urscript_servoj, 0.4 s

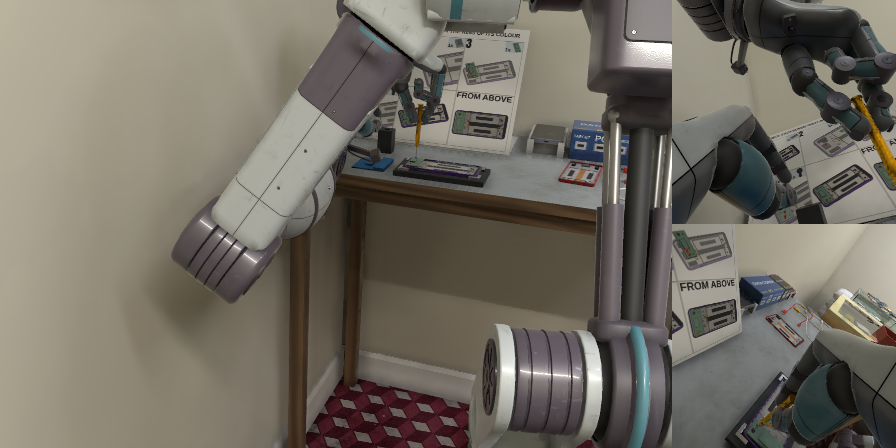R joints 116 -16 -106 68 -91 115 -10, 628 249 936, 2 -7 -100, 6 -100 7, 0, tips 22 46 153, 25 69 155, 9 56 79. L joints 15 34 1 108 23 10 24, 706 349 905, 88 -31 -36, -41 -10 -91, 0, tips 22 -45 154, 25 -71 155, 9 -55 93. Torso joints 462. Base. Camera -817 214 1254, 92 13 -37, 15 -99 3
servoj([2.0181, -0.2874, -1.8547, 1.1935, -1.5852, 2.0096, -0.1742]) # right
rq_move(255) # right
set_thumb([0.022, 0.046, 0.153]) # right
set_index([0.025, 0.069, 0.155]) # right
set_middle([0.009, 0.056, 0.079]) # right
servoj([0.2557, 0.5908, 0.0111, 1.8819, 0.4063, 0.1795, 0.4127]) # left
rq_move(255) # left
set_thumb([0.022, -0.045, 0.154]) # left
set_index([0.025, -0.071, 0.155]) # left
set_middle([0.009, -0.055, 0.093]) # left
set_torso([0.462])
set_base([0.000, 0.000, 0.0000])

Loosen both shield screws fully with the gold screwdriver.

servoj([1.9953, -0.2524, -1.8228, 1.2881, -1.7376, 2.0071, -0.3179]) # right
set_thumb([0.027, 0.064, 0.147]) # right
set_index([0.028, 0.052, 0.148]) # right
set_middle([0.009, 0.055, 0.079]) # right
servoj([0.2566, 0.5908, 0.0106, 1.8807, 0.4064, 0.1796, 0.4129]) # left
rq_move(254) # left
set_index([0.024, -0.071, 0.156]) # left
set_base([0.000, 0.000, -0.0001])
